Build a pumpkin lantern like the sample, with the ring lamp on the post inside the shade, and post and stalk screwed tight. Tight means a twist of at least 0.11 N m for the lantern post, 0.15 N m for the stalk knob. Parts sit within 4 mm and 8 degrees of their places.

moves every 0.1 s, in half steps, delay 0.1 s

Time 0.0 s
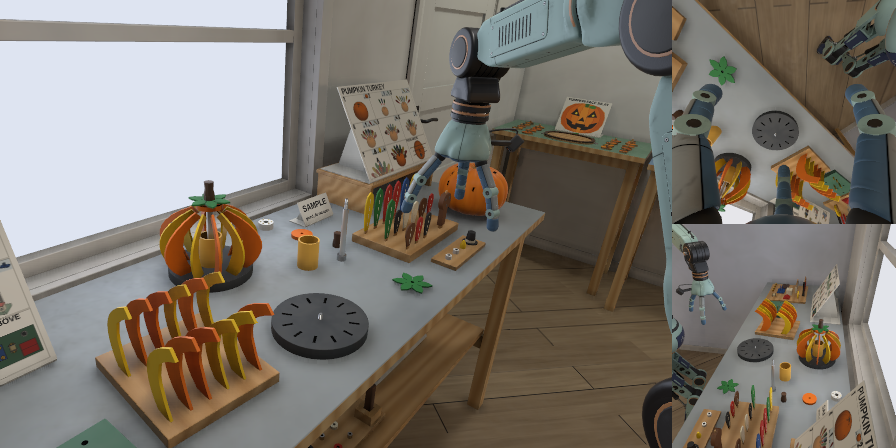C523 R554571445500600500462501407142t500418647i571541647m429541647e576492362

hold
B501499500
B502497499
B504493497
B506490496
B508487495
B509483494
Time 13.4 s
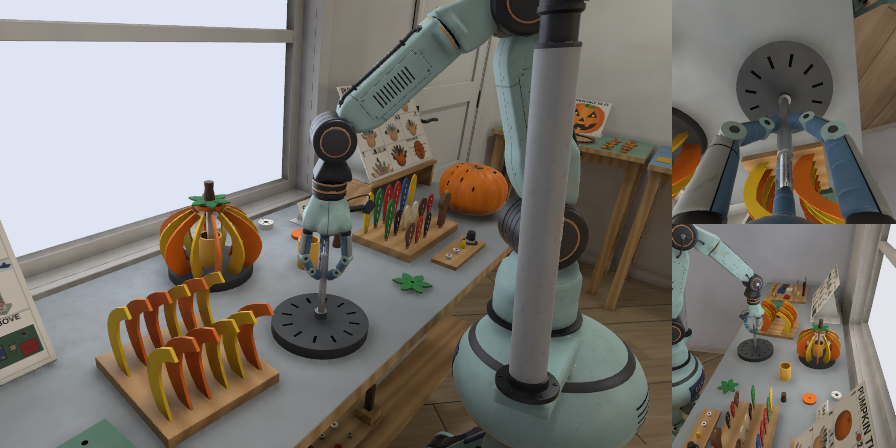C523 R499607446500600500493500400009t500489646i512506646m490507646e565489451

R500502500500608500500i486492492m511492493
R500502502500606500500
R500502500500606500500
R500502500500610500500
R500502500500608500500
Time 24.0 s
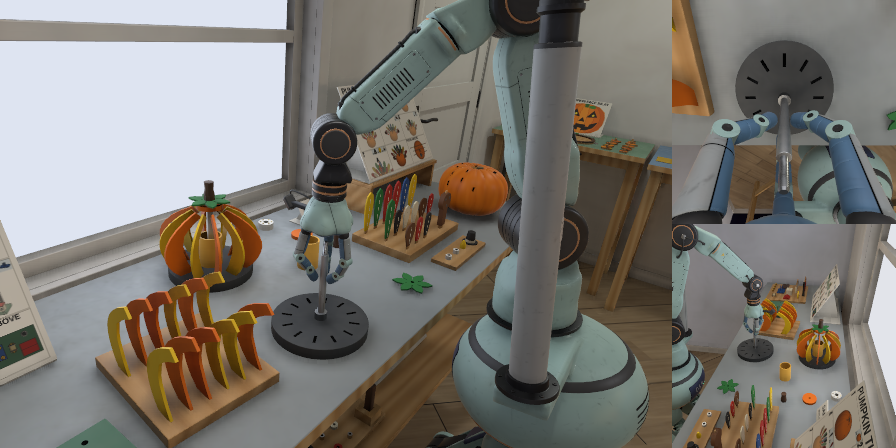C523 R499608446500600499592500538022t500481646i516509646m483509647e565489451

R500500500500492500500
R500500500500454500500
R500500500500414500500
R500500500500396500500
R500500500500392500500
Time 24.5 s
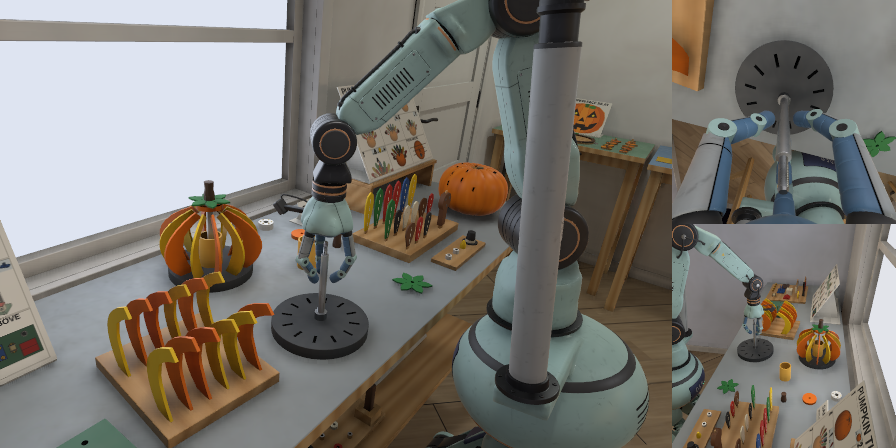C523 R499608446500600500567500574025t500479646i518511646m482510647e565489451

R500500500500392500500
R500498500500392500500
R500498500498390500500
R500500500498392500500
R500502500500392502500
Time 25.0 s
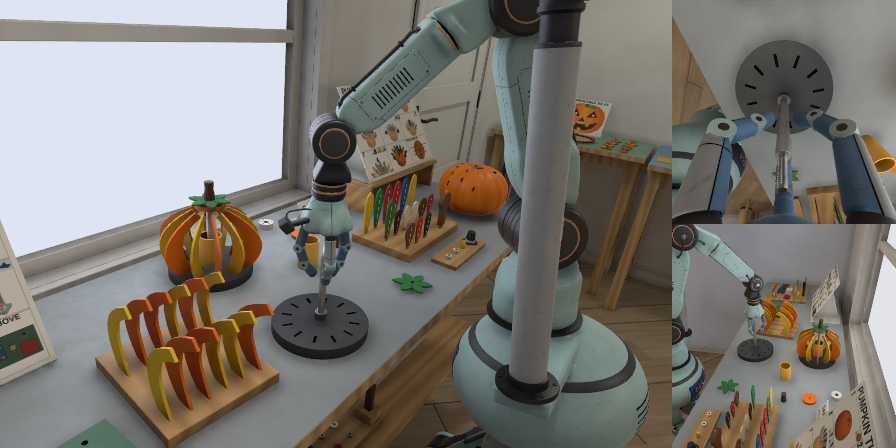C523 R499608446500600500471500596025t500479646i518511646m482510647e565489451

R500500500500392502500
R500500500500394500500
R500500500500392500500
R500500500500390500500
R500500500500392500500
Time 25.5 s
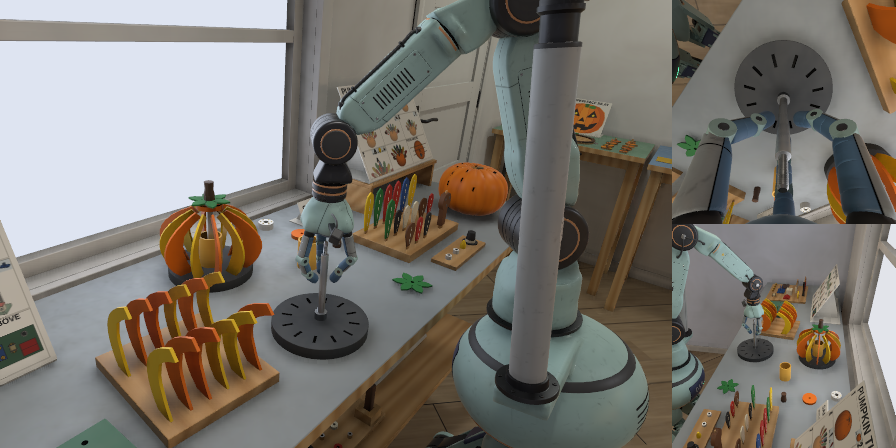C523 R499608446500600500403500526025t500479646i518511646m482510647e565489451

R500500500500390500500
R500500500500390500500
R500500500500392500500
R500500500500392500500
R500500500500392500500
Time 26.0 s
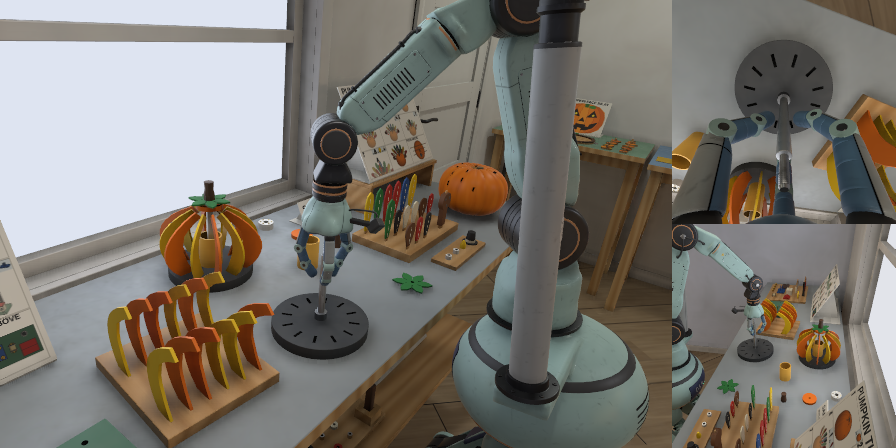C523 R499608446500600500428500431025t500479646i518511646m482510647e565489451

R500500500500392500500
R500500500500392500500
R500500500500390500500
R500500500500390500500
R500500500500392500500
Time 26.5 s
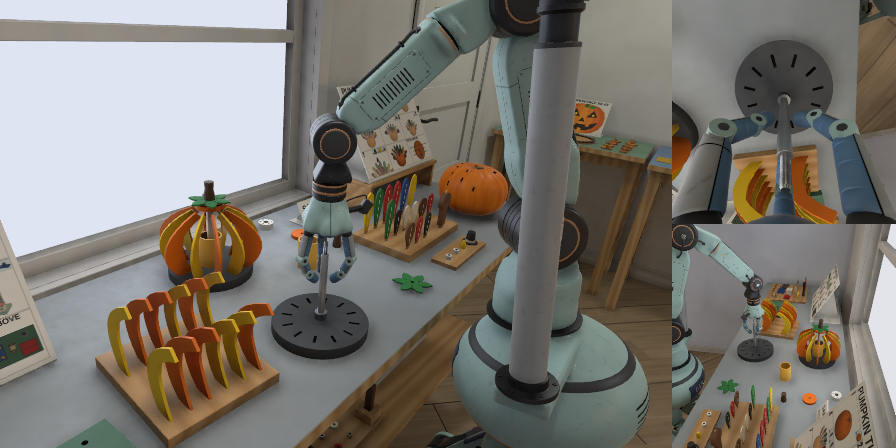C523 R499608446500600500523500403025t500479646i518511646m482510647e565489451

R500500500498392500500
R500500500498394500500
R500500500500394502500
R500500500500400502500
R500500500500438500500
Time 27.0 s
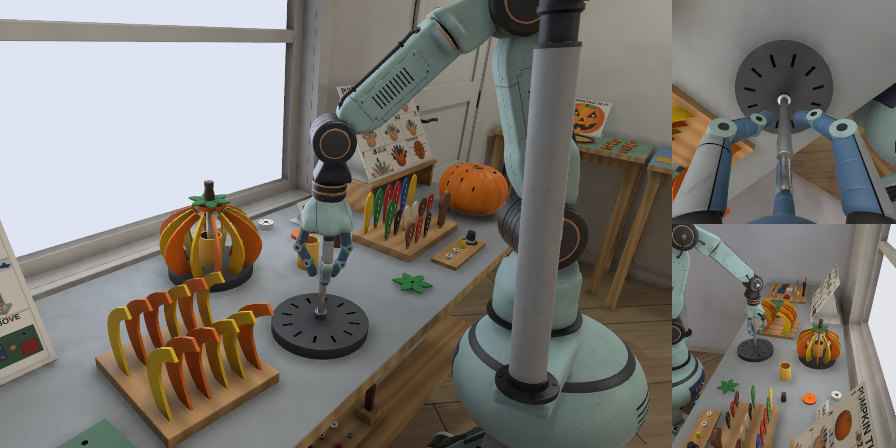C523 R499608446500600500595500468025t500479646i518511646m482510647e565489451

R500500500500478500500
hold
hold
Rt500505500i496498500m505497500
hold
Rt500505500i496498500
